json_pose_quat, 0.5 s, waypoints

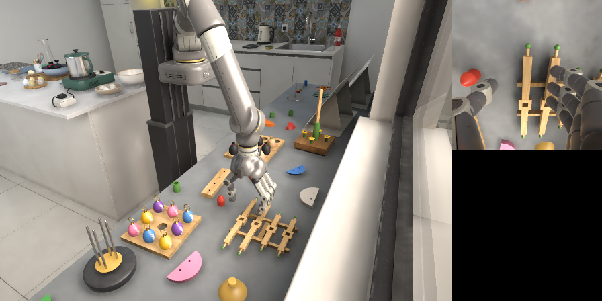R 520 -364 855, 4 -3 -100, 100 3 4, 84, tips 0 -62 176, 30 47 178, 0 45 178, -30 48 178. Base. Camera 840 -1044 1451, -45 76 -48, 87 49 -3
{"arm": {"position": [0.520, -0.364, 0.855], "rotation": [0.027, 0.697, 0.717, 0.004], "gripper": 0.084, "thumb": [0.000, -0.062, 0.176], "index": [0.030, 0.047, 0.178], "middle": [0.000, 0.045, 0.178], "ring": [-0.030, 0.048, 0.178]}, "base": [0.000, 0.000, 0.000]}

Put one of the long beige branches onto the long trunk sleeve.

{"arm": {"position": [0.520, -0.364, 0.847], "gripper": 0.044, "thumb": [0.000, -0.041, 0.176], "index": [0.030, 0.023, 0.178], "middle": [0.000, 0.023, 0.178], "ring": [-0.030, 0.025, 0.178]}}
